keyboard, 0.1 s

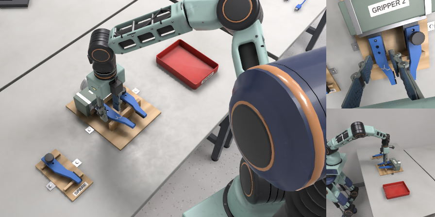R -124 924 666, 0 100 0, 65 0 76, 44. Base. Camera 1845, 4 81 59, 100 -5 0

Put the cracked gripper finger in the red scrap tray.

> f1 x27
